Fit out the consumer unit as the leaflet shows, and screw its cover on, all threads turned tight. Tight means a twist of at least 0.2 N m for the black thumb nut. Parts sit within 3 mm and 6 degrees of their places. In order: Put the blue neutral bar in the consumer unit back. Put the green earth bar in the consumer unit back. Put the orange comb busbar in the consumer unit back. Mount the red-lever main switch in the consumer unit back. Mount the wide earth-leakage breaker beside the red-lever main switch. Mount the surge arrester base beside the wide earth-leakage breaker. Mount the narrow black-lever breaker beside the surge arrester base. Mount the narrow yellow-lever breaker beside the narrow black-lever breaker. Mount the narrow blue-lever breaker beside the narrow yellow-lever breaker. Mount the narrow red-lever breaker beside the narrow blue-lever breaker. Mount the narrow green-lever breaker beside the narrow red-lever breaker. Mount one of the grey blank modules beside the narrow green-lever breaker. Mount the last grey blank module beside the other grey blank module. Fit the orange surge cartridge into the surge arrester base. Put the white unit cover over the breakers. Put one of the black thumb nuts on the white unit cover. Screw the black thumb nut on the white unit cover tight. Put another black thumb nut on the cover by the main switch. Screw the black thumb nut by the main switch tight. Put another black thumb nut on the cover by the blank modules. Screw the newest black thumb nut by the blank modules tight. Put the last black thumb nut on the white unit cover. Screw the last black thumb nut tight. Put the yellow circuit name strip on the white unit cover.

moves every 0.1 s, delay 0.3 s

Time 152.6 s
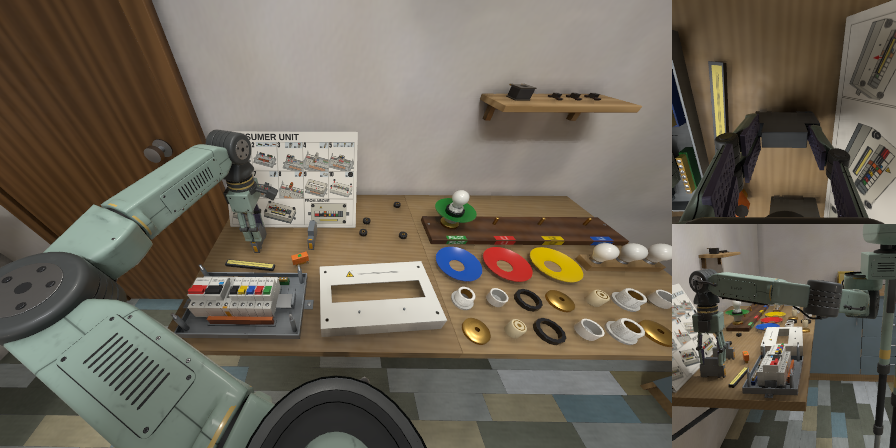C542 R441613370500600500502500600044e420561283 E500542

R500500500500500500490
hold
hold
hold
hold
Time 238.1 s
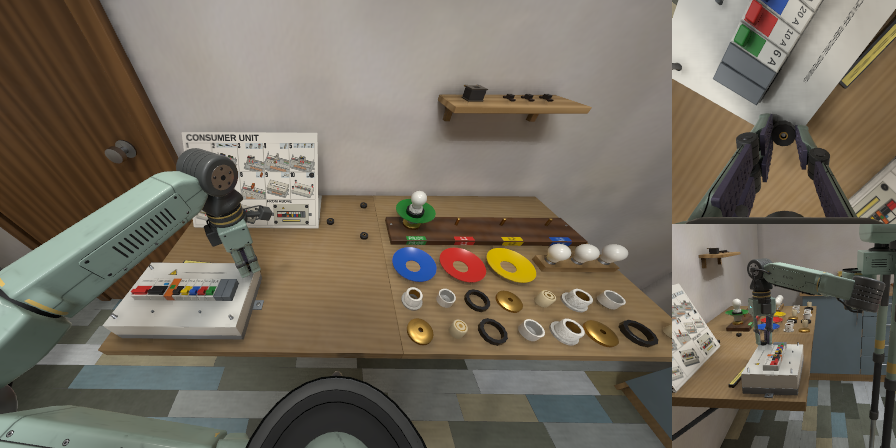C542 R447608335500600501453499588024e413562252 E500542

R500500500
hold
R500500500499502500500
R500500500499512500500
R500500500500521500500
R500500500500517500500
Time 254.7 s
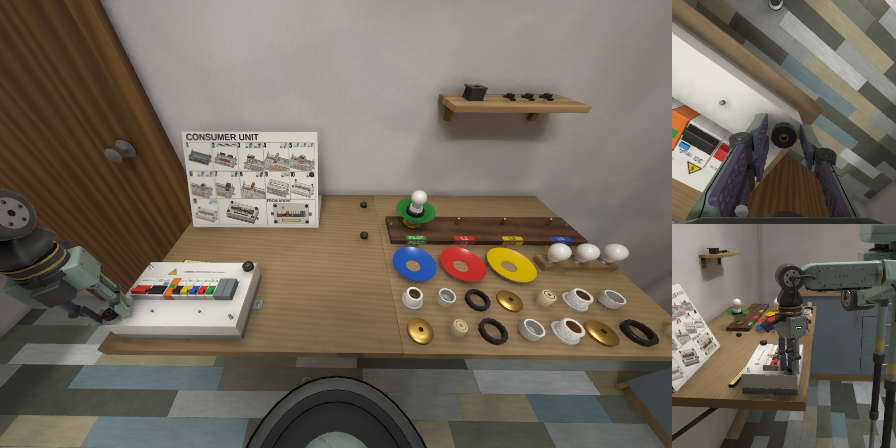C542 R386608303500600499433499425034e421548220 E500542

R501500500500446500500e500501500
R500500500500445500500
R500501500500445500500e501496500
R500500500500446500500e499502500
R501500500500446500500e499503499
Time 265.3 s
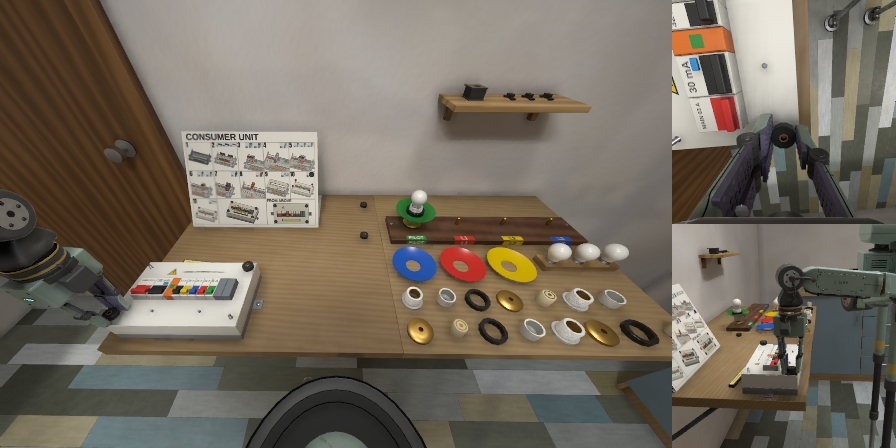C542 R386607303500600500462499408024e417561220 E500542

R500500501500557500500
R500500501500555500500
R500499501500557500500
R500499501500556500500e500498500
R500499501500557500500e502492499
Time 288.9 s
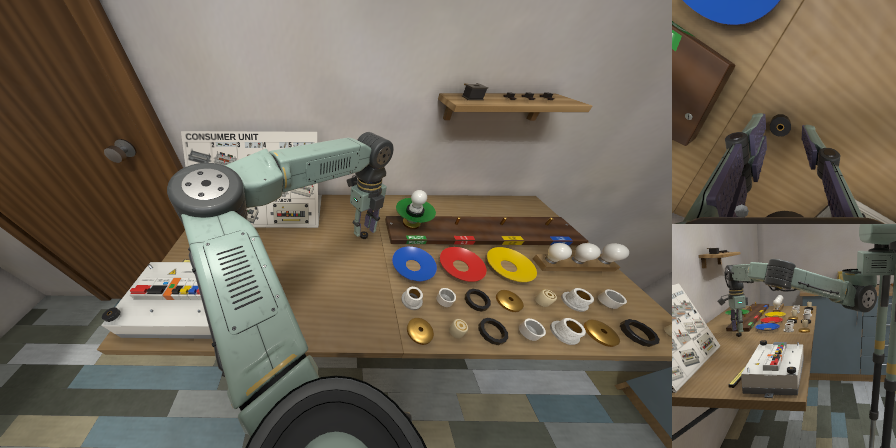C542 R522620377499600499418499443039e454553319 E500542

R499500500
hold
R500500500500500500461
hold
hold
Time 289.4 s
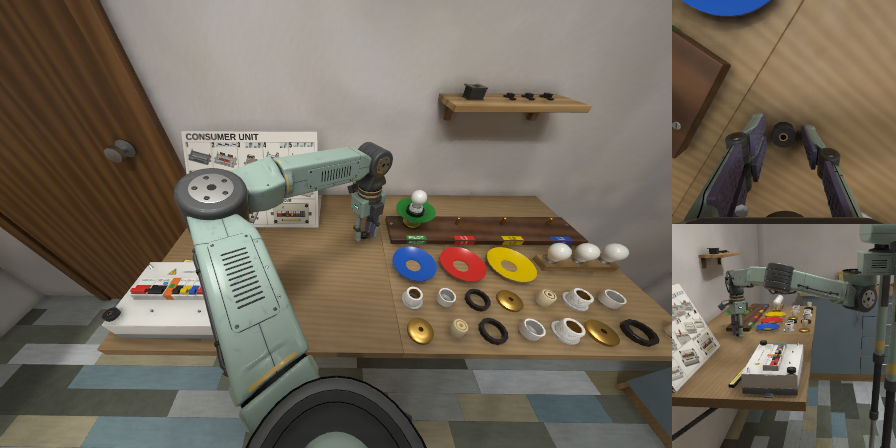C542 R522623377499600500417499444039e454554320 E500542

hold
hold
hold
hold
hold
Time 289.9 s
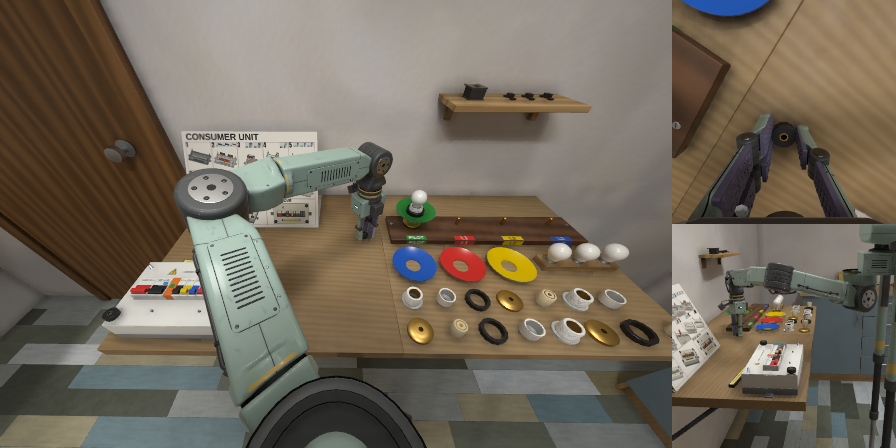C542 R522623377499600500417499444024e454554320 E500542

R498490499
R496480497
R492473492
R487471486499498500500e487488486
R480472480499492500500e478495482
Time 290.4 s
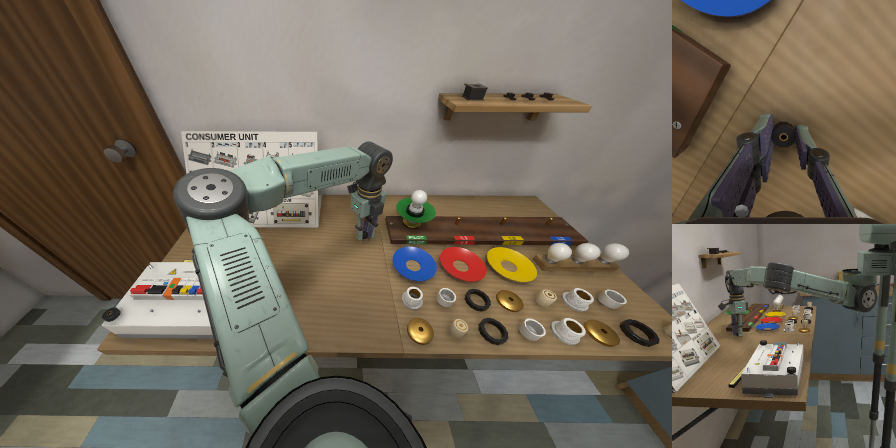C542 R522620377499600500417500444024e453552318 E500542

R474475475499485500500e473500478
R471482474499481500500
R472487474499480500500
R473491473499479500500e476495471
R473494473499479500500e474507474
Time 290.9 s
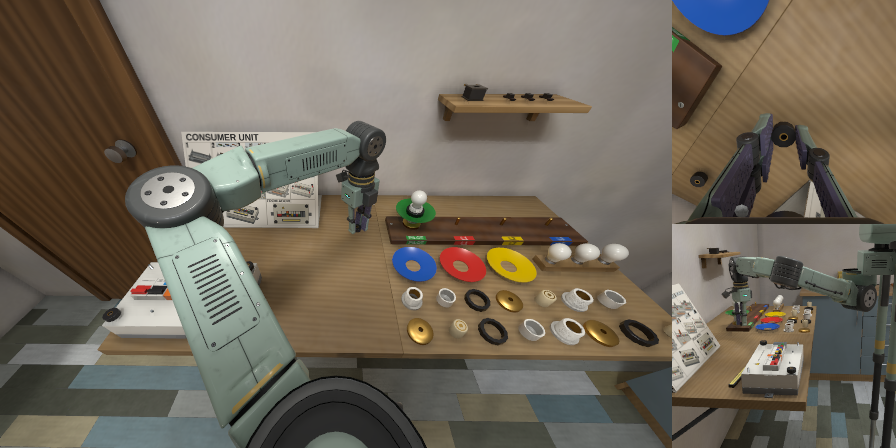C542 R512606367500600500427500432024e442548308 E500542

R472495474499479500500e475507473
R471495473499479500500
R471494472500479500500
R471494472499479500500
R471495471499479500500
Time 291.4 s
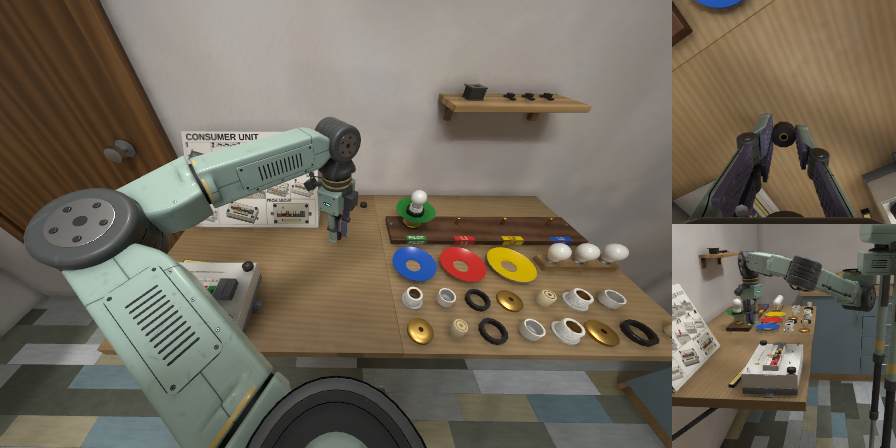C542 R498602353500600500457500410024e429548291 E500542

R471496470499479500500
R471496470499479501500e487498457
R470496470499479500500
R469497471499480500500
R468496471499480500500
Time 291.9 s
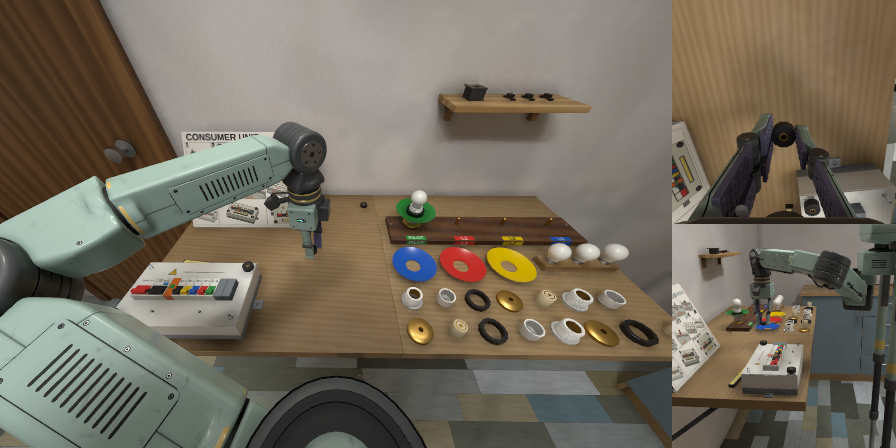C542 R481599336500600500499500400024e421545269 E500542

R469497471499479500500
R470497473500479500500
R469498473499479500500
R469499474499479500500
R469502473499480501500e504505458
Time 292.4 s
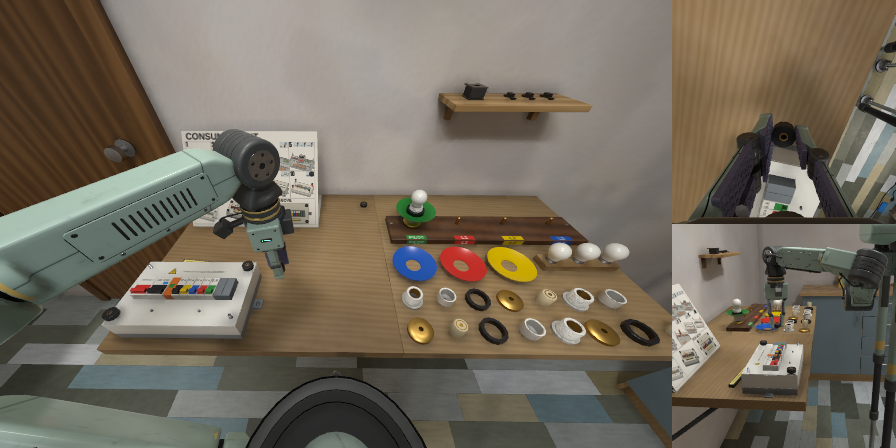C542 R466597322501600500532500405024e418544243 E500542

R471504472500480501500
R476507476500480500500
R483509482499482500500
R489511489499489500500
R494511495
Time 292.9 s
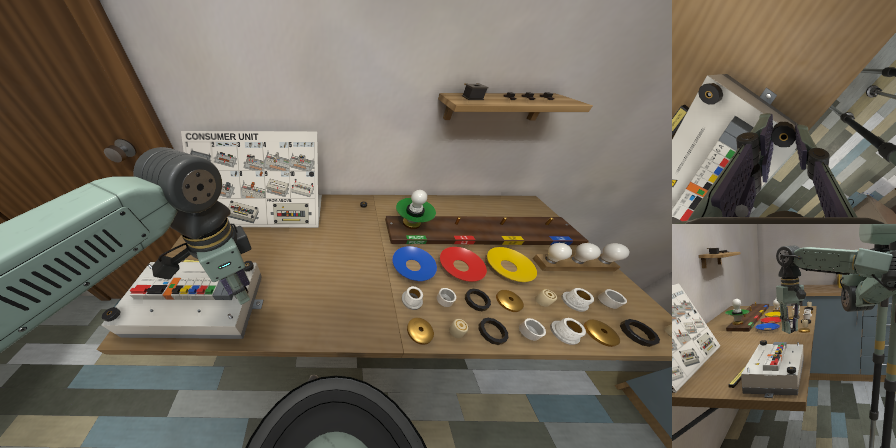C542 R451598307501600500565500424024e421547221 E500542

R498507499500499500500
hold
hold
hold
R501501500500499500500
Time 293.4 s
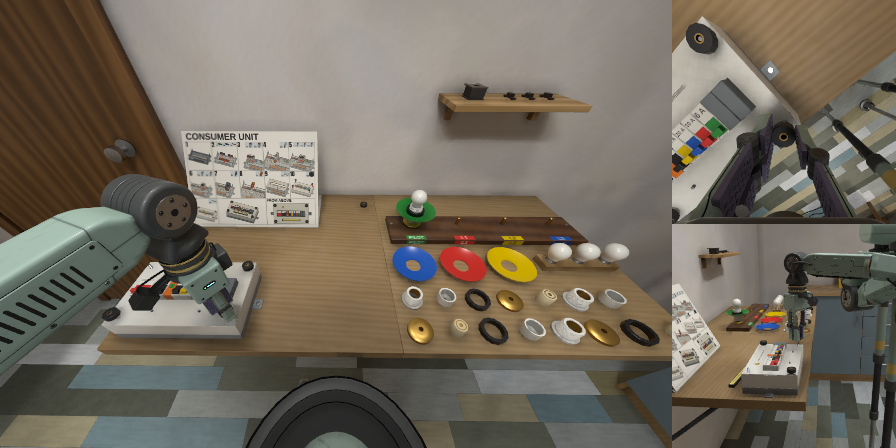C542 R446603303501600500575499434024e422548216 E500542

R501503500500498500500
R501504500500498500500
R500503500500498500500
R500504500
R500505500
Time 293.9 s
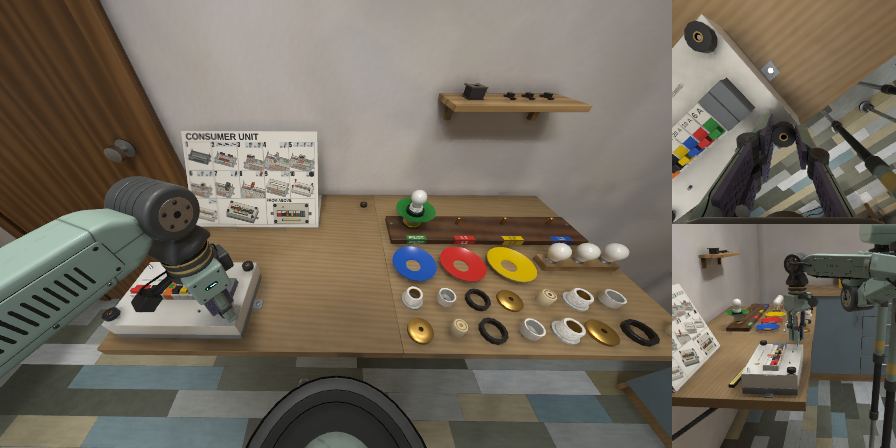C542 R447604303501600500577499436024e422548217 E500542

hold
R500501500
hold
hold
R500502500
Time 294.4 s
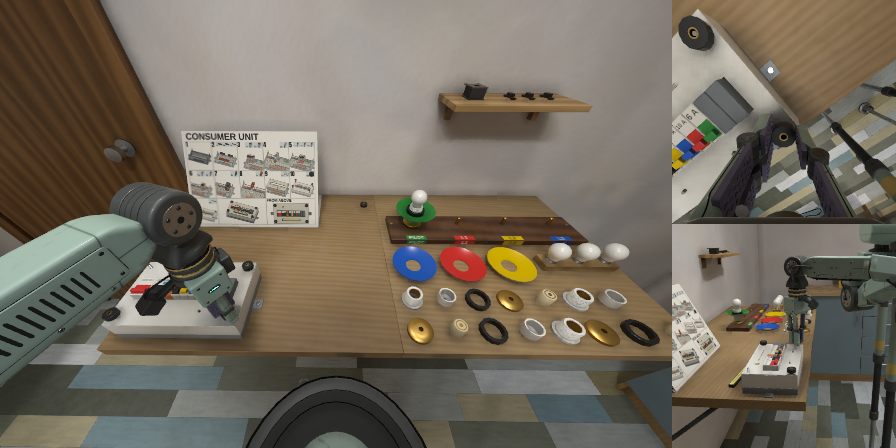C542 R447605303501600500577499437024e422548216 E500542

R499504500
R499505500
R499505500
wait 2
R499504500500523501500
R499504500500546501500
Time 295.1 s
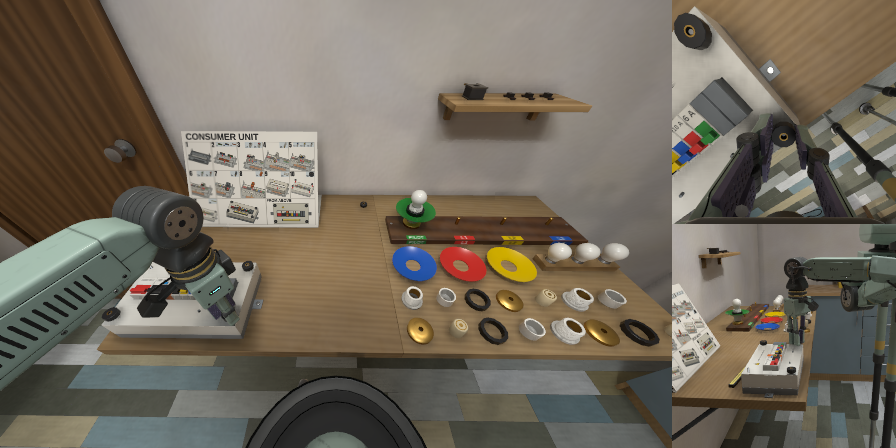C542 R447607303501600500577499437024e422549217 E500542

R499504500500555500500e488530506
R499504500500556500500
R499503500500556500500e496513503
R499503500500557500500e498508501
R499503500500557500500e500500499
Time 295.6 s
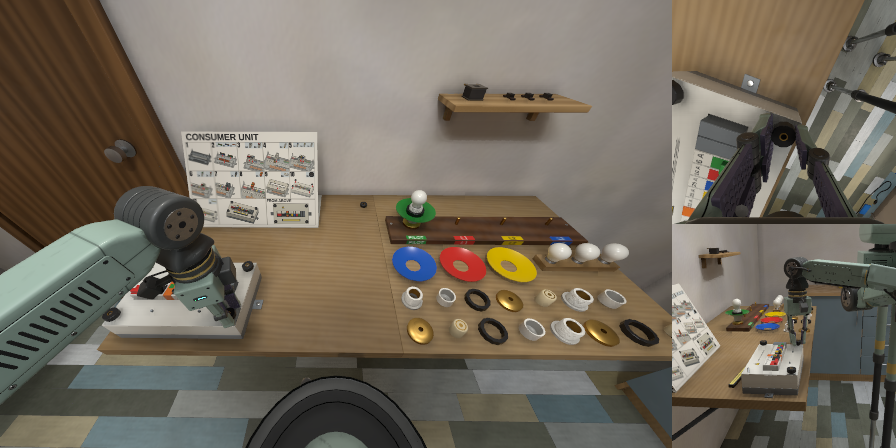C542 R447607303500600500516499401024e418559219 E500542

R499503500500556500500e499504500
R499504500500557500500e501500498
R499504500500557500500e499505499
R499504500500557500500e500500498
R499504500500558500500e498505500
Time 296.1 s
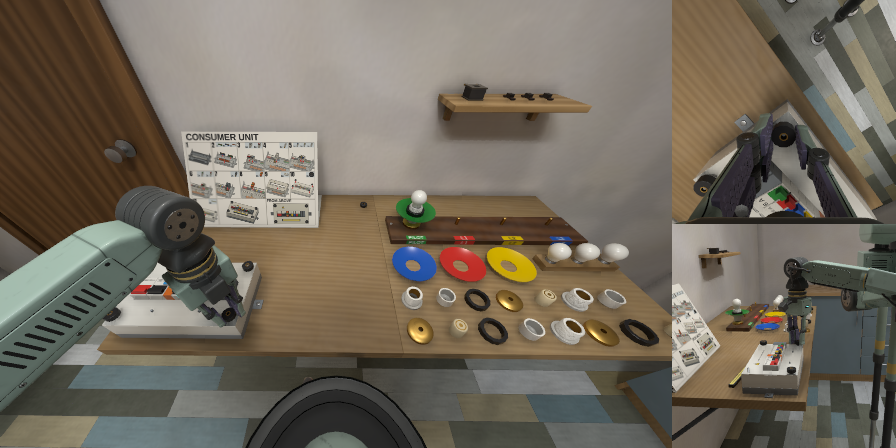C542 R446606303500600499424500435024e417559219 E500542

R499504500500556500500e500501498
R499504500500557500500e499505499
R499503499500557500500e501500498
R499503499500557500500e499505499
R499503499500557500500e501500498
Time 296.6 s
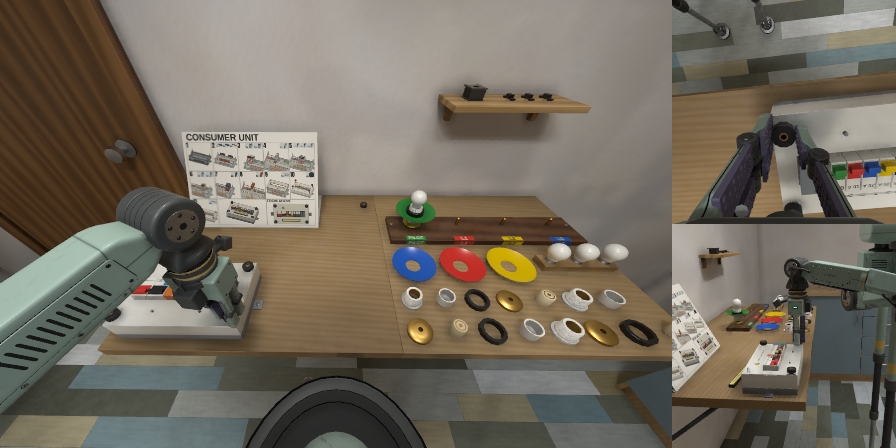C542 R446607304500600500405500532024e417561219 E500542

R499503499500558500500e499504500
R499503499500557501500e501499499
R499503499500557501500e499504500
R499503499500557500500e501500499
R499503499500557500500e500504500
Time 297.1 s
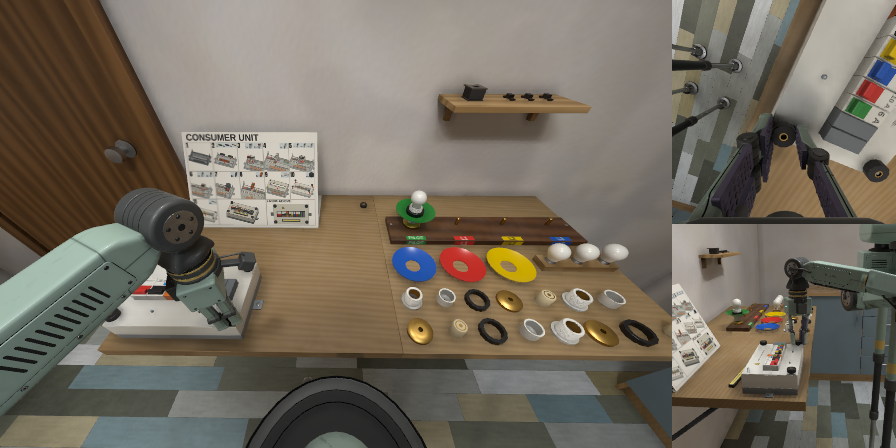C542 R447607304500600501488499599024e417561219 E500542

R499503499500557501500e501499499
R499503500500558501500e499504501
R499503500500557500500e500499499
R499503500500557500500e499504501
R499503499500557501500
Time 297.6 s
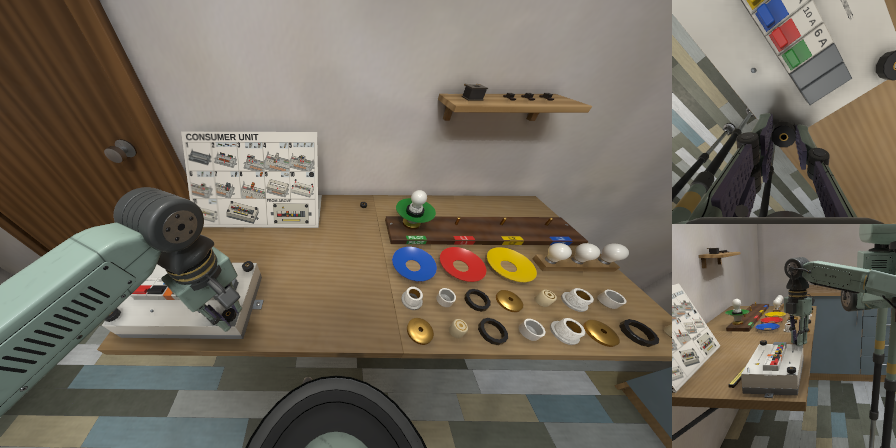C542 R447607304501600501579499561024e417562219 E500542

R499502499500553501500
R499502499500535500500
hold
hold
hold
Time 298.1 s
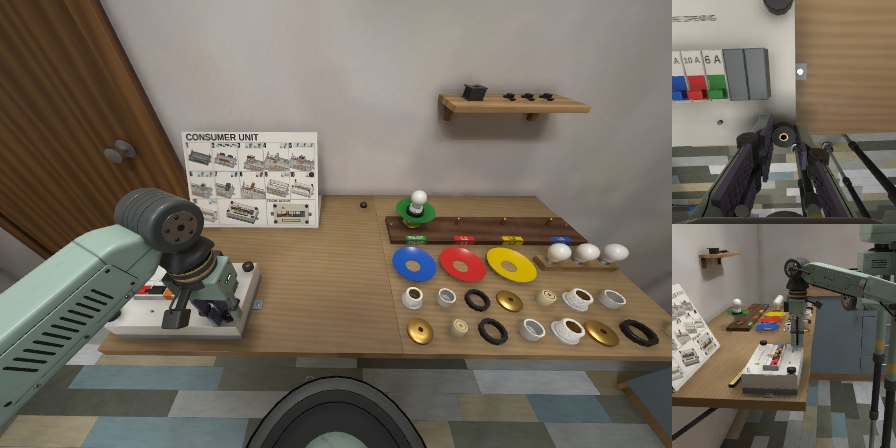C542 R447607303501600500599499486024e415568221 E500542

R499502500500501500515
R499502500500501501510
hold
hold
hold
hold
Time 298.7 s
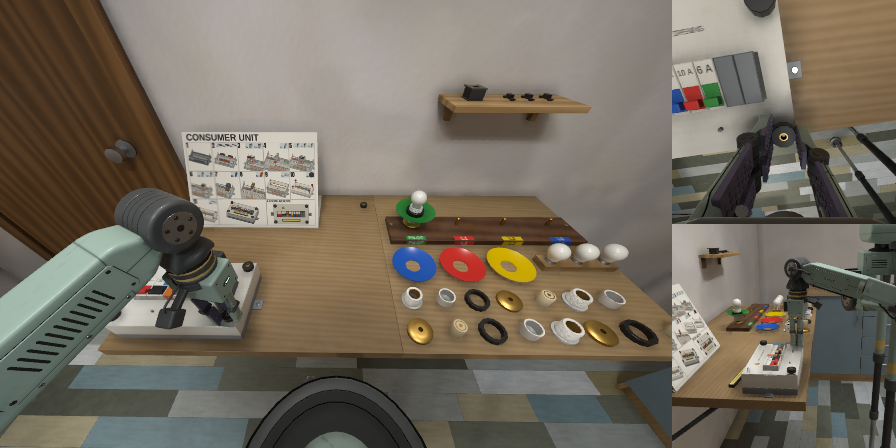C542 R447607303501600500599500484024e415569221 E500542

hold
hold
R500500500499496500500
R501500500500488500500
R501500500500475500500e503487495
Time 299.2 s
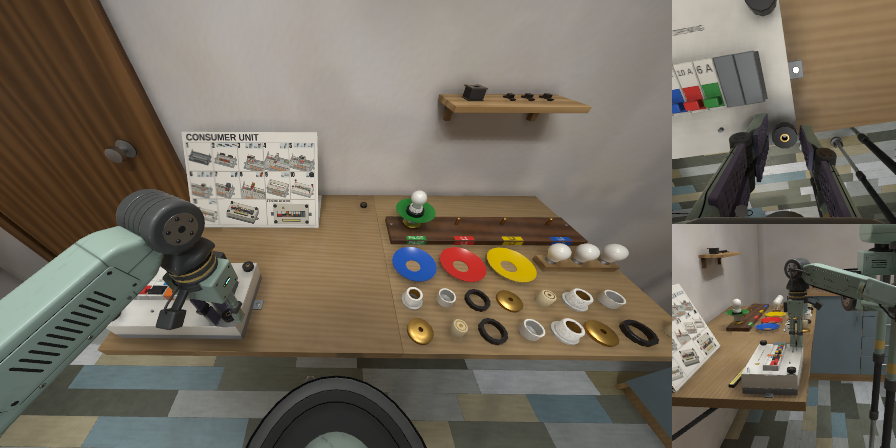C542 R447608303500600500599500484034e415569221 E500542

R501500500500459500500
R500500500500450500500
R500501500500446499500e508476492
R500501500501445499500
R500500500501446500500
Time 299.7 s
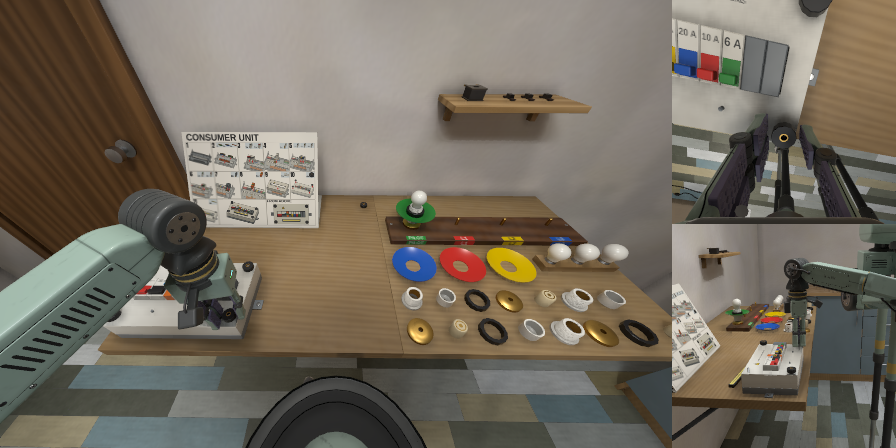C542 R447608303500600500593500538034e417561219 E500542

R500500500500445500500e512472494
R500499500500444500500e507484497
R500499500500445500500e504492498
R499500500500445500500e500499500
R499500500500446500500e501498500
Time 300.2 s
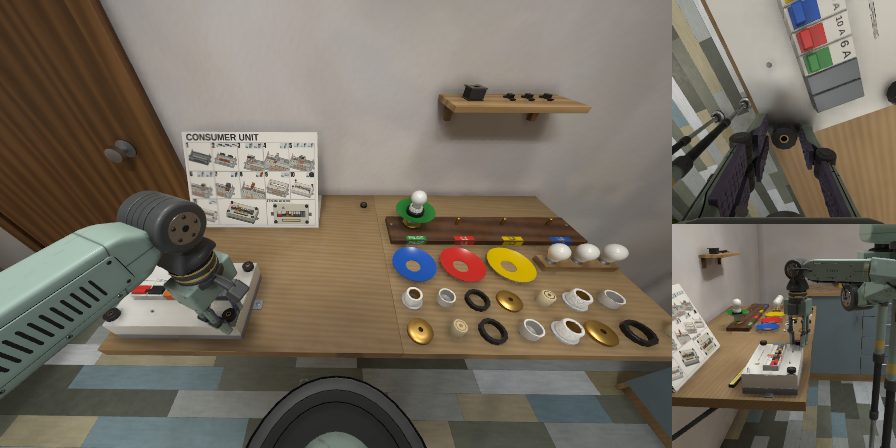C542 R447608303500600500518500598034e422549216 E500542

R500500500500445500500e499502500
R500500500500446500500e499503500
R500499501500444500500e500501500
R500499500500445500500e498503501
R501500500500446500500e500498500
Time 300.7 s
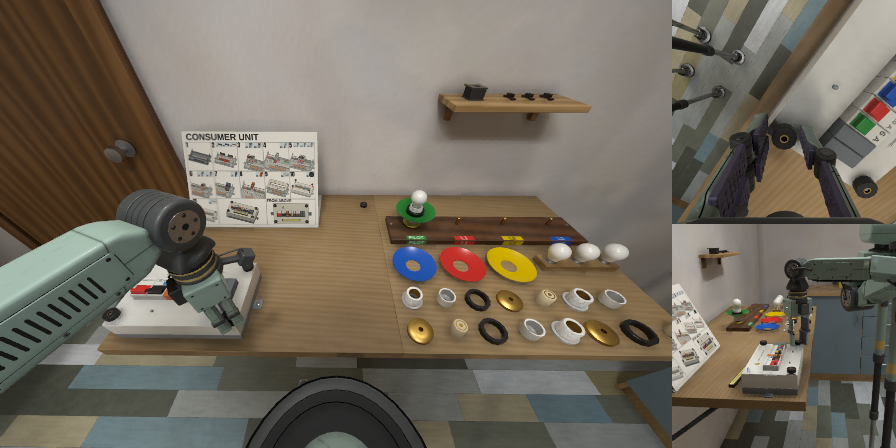C542 R446608303500600500427500568034e422548216 E500542

R500500500500445500500e500499500
R500501500500444500500e501498500
R500500500500445500500e499502501
R500500499500446500500e499502501
R500500500500446500500e500501500
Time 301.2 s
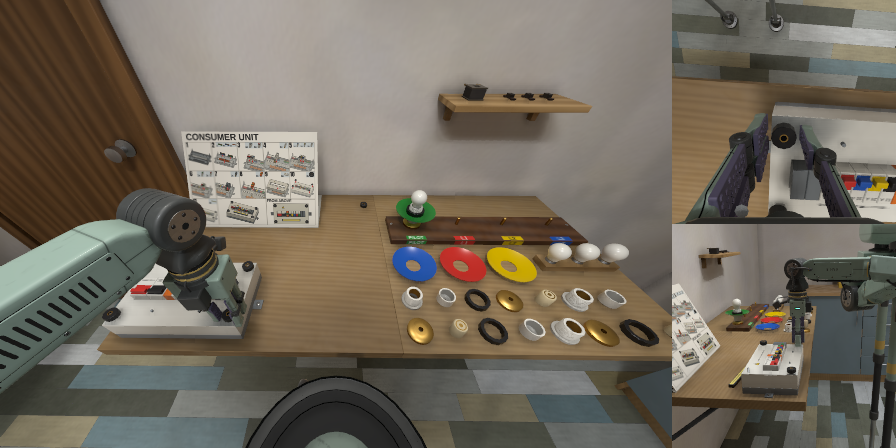C542 R447608303500600500407500464034e422548216 E500542

R500500500500445500500e501498500
R500501500500444500500e501498500
R500500500500445500500e499502500
R500500500500446500500e501498500
R500500500500445500500e500500500
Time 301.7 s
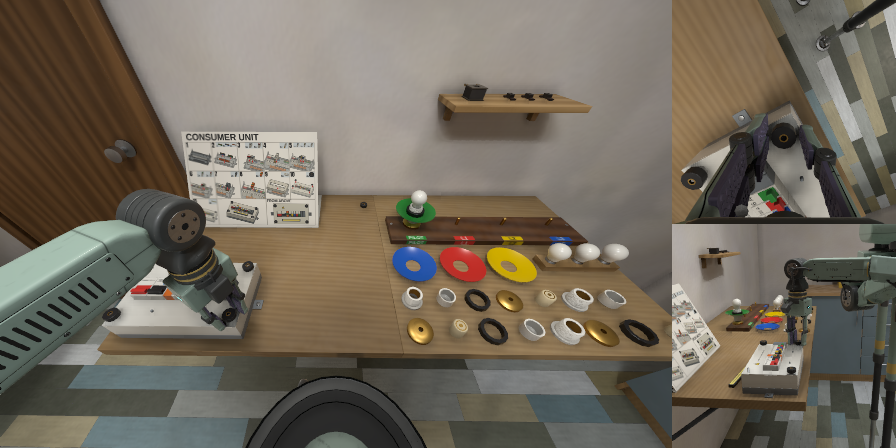C542 R447608303500600500479500402034e422548216 E500542

R500500500500445500500e502495500
R500500500500445500500e501499500
R500500500499457500500e500501500
R500500500500478500500
R500500500
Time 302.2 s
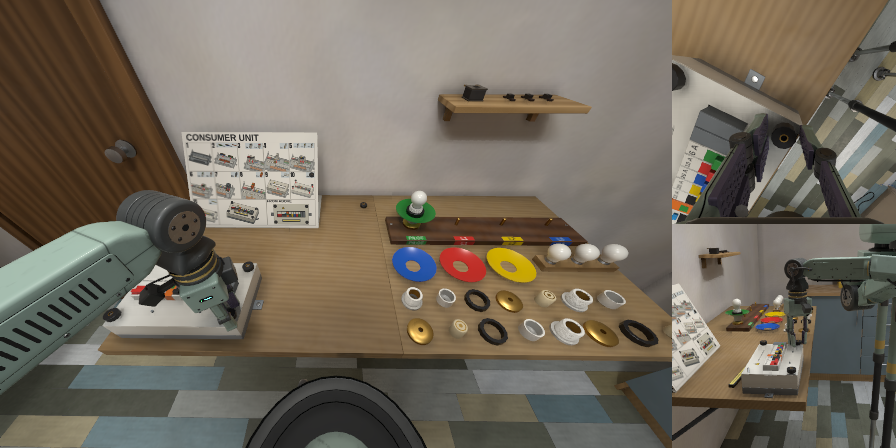C542 R447608303500600500564500423034e422547216 E500542

hold
R500500500500501500466
hold
hold
hold
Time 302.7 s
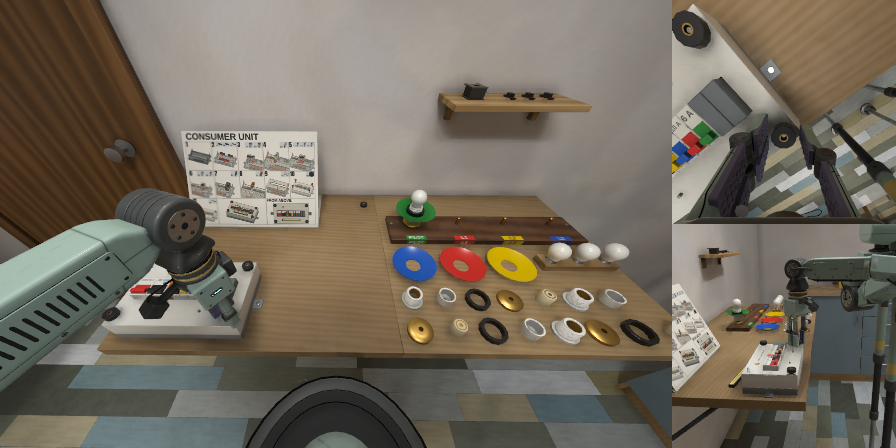C542 R447607303500600500577500437030e423547216 E500542

hold
hold
R500500500500512500500
R500500500500534500500
R500500500500550500500
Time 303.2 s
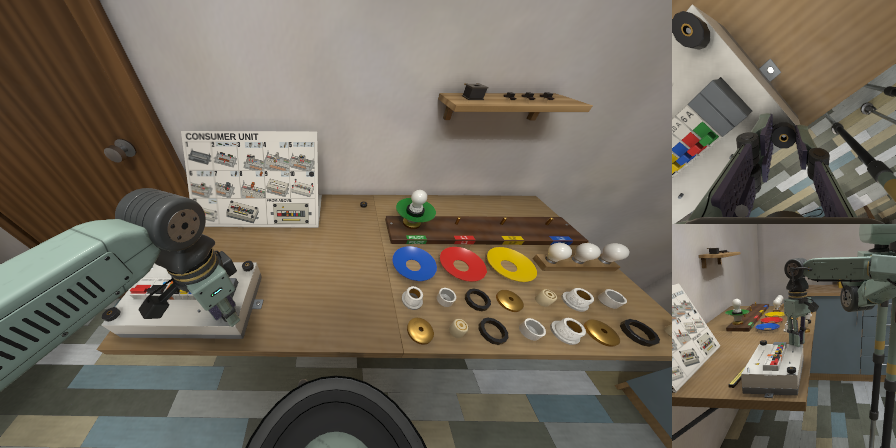C542 R447607303500600500576500435024e423547216 E500542

R500500500500555500500e488529507
R500500500500556500500
R500500500500555500500e495512504
R500500500500557500500e498506503
R500500500500556500500e501499500
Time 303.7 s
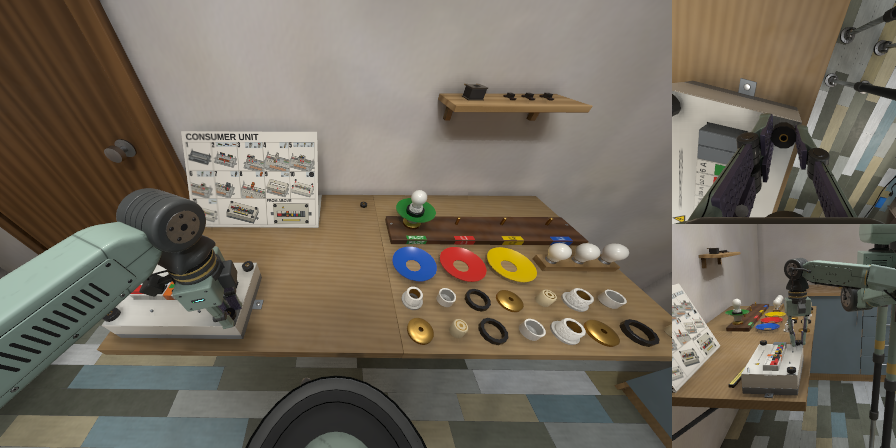C542 R447608303500600500506500400024e418559219 E500542

R500500500500557500500e500503501
R500500500500557500500e501499500
R500500500500556500500e499502501
R500500500500557500500e500498500
R500500500500556500500e499502501
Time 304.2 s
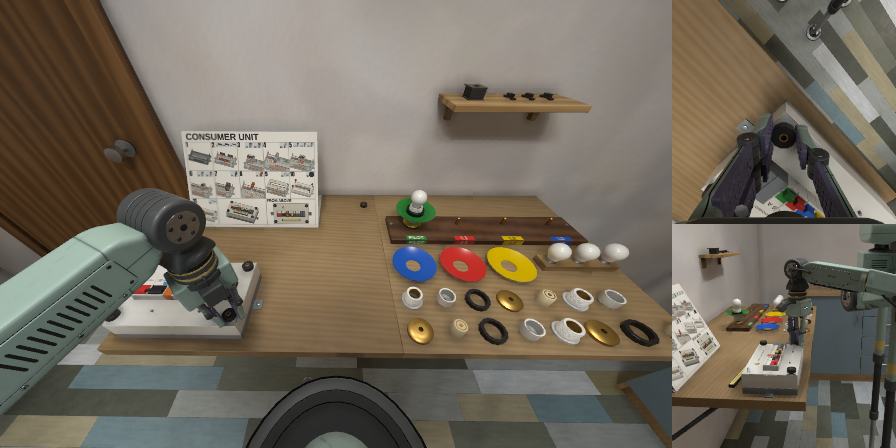C542 R447608303500600500417500444024e417561219 E500542

R500500500500557500500e501499500
R500500500500557500500e500503501
R500500500500557500500e501499499
R500500500500556500500e499502501
R500500500500556500500e500499499
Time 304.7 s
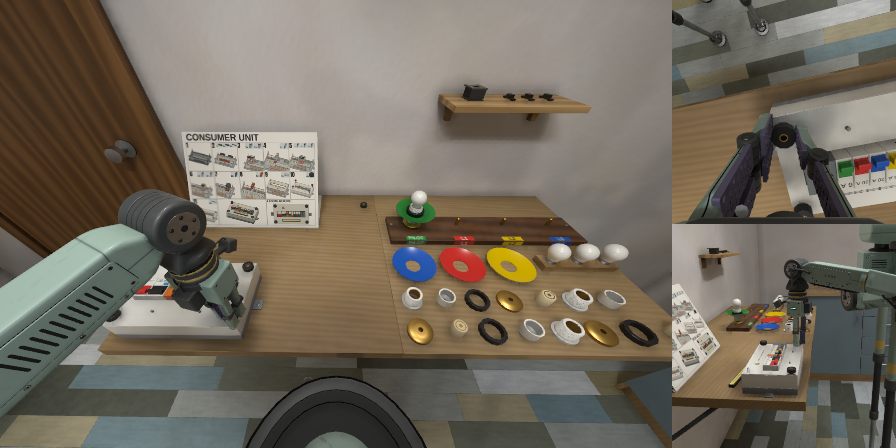C542 R446608303500600500409500542024e417561219 E500542

R500499500500556500500e499502500
R500499500500556500500e501499499
R500499500500557500500e499503500
R500499500500556500500e500499499
R500499500500555500500e500499500
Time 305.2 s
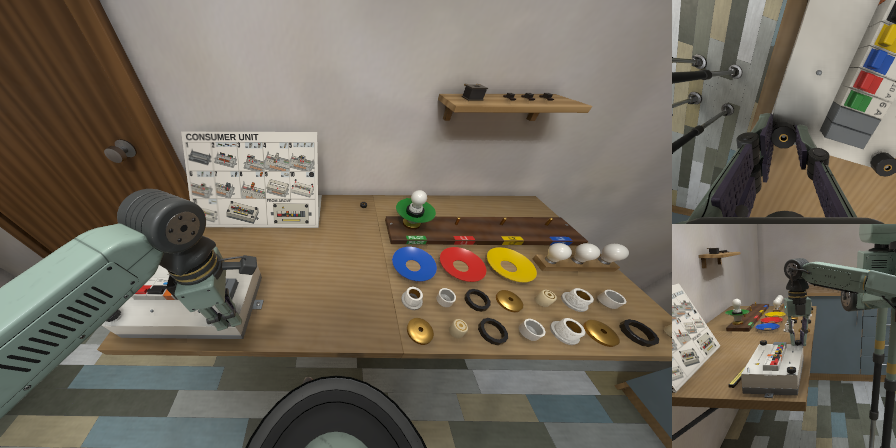C542 R447607303500600500500500600024e417561219 E500542

R500499500500556500500e501495498
R500499500500557500500e500501500
R500499500500557500500e500498499
R500499500500557500500e498505502
R500499501500555500500
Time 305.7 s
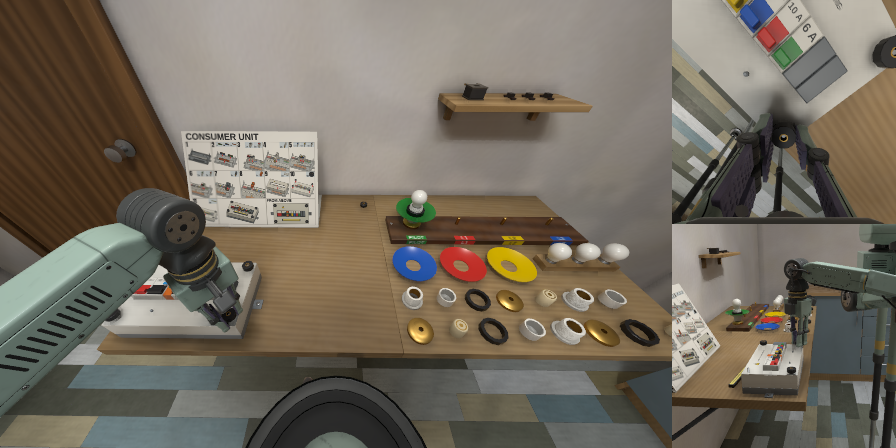C542 R447608303500600500579500561024e417561219 E500542

R500499501500544500500
R500499501500523500500
hold
hold
R500499501501500500515
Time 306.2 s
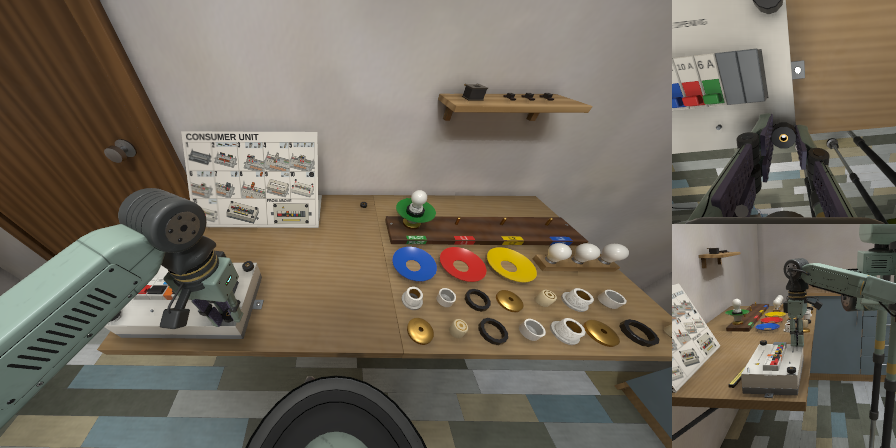C542 R447608303500600499599500484024e415567221 E500542

R500499501501500500510
hold
hold
hold
hold
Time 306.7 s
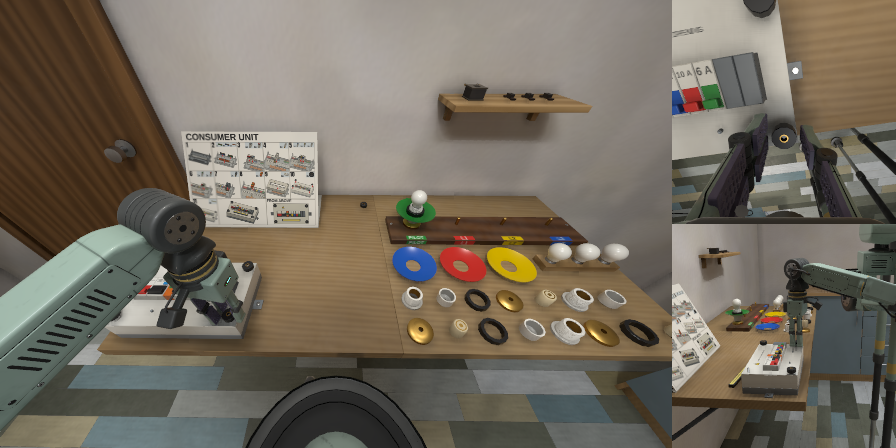C542 R447608304500600500599500484039e415567221 E500542

hold
hold
R500500500500496500500
R500500500500477500500e503487496
R500500500500457499500
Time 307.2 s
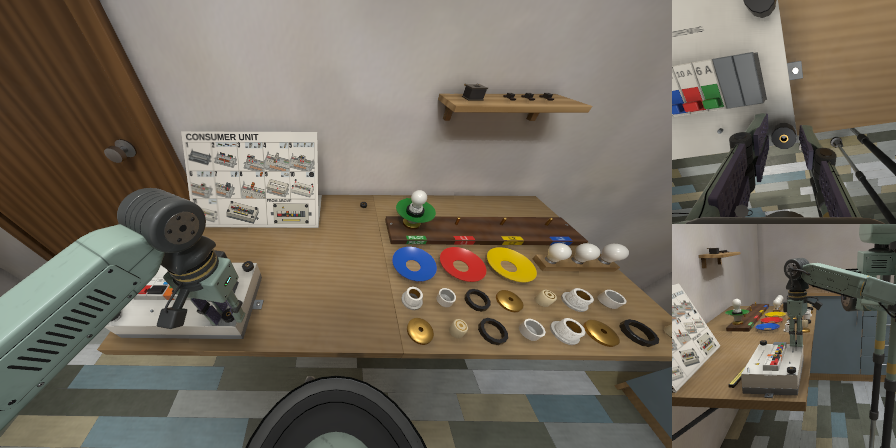C542 R447608304500600500599500484034e415567221 E500542

R500500499500447500500
R500500499500443500500e510473492
R500500500500443500500
R500499500500444499500
R499499500500444500500
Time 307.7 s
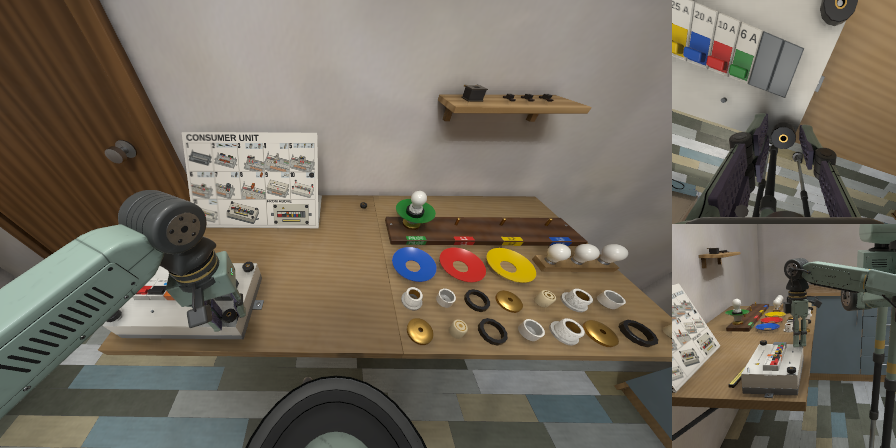C542 R447608303500600500584500554034e418557218 E500542

R499500500500444500500e506487497
R500500500500444500500e500500499
R500500500501444500500e500500498
R500500500500445500500e501498499
R500500499500444500500e502497499
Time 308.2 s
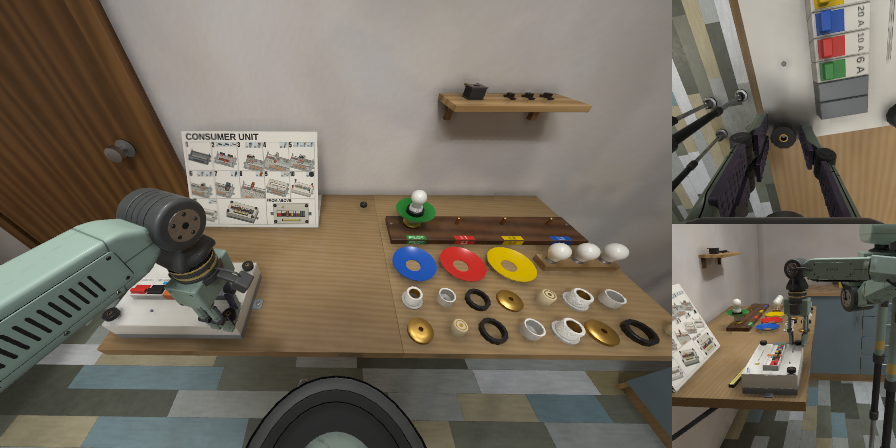C542 R447607304500600500486500599034e422549216 E500542

R500500500500444500500e499502500
R500500500500443500500e499500500
R501500500500443500500e499501501
R501500499500444500500e499502500
R500500500500443500500e500500500
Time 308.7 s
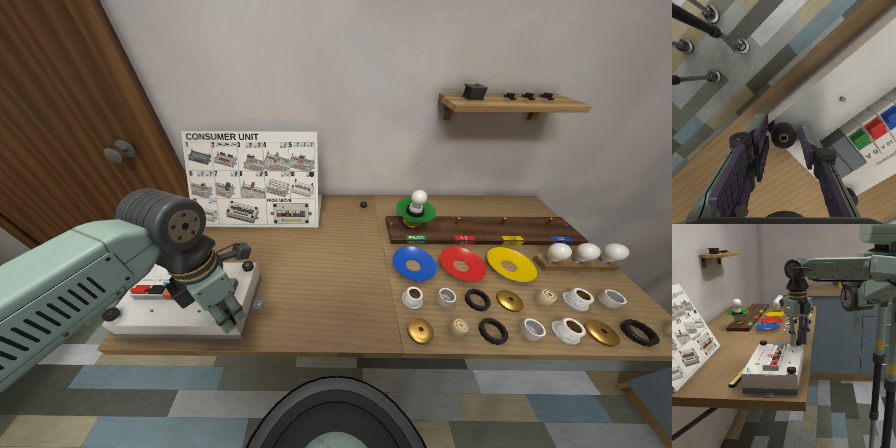C542 R447608303500600500413500549034e422548216 E500542

R500500500500445500500e499502501
R500500500500445500500e500501501
R500500500500444500500e499502501
R500500500500443500500e501496500
R500500500500444500500e501497500
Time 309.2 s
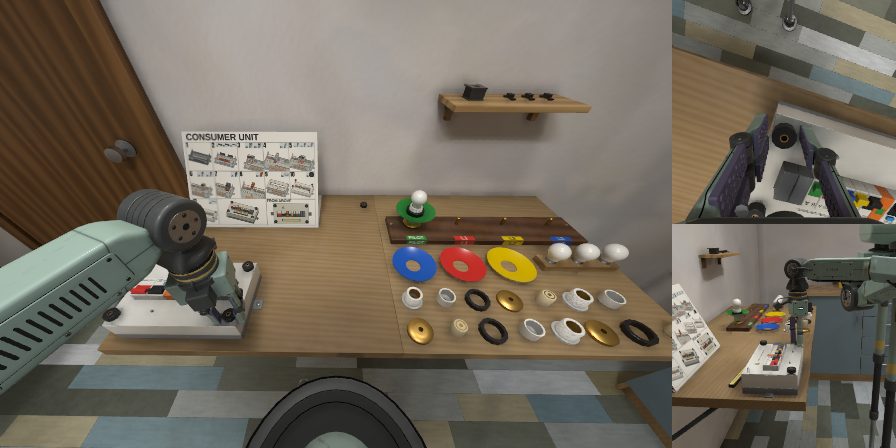C542 R447608303500600500418500442034e422549216 E500542

R500500500500444500500e500501501
R500500500500444500500e500500501
R500500500500444500500e499503501
R500500500500445500500e502497500
R500500501500444500500e501499500
